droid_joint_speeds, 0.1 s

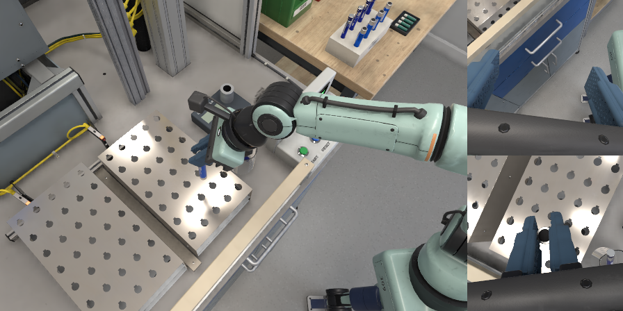R joints -44 24 -72 88 21 38 156, 517 -353 1108, 56 -11 -82, -19 -98 0, 15. L joints -7 -9 1 113 32 69 71, 290 60 1185, 5 -78 -63, -96 13 -23, 94. Torso joints 340. Camera 486 -64 1675, -6 -45 -89, -100 6 4

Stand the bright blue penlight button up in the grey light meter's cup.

[0.63, -0.20, 0.21, -0.16, 0.15, 0.16, -0.50, 0.94, 0.00, 0.00, -0.01, 0.00, 0.00, 0.01, -0.01, 0.00, 0.000]
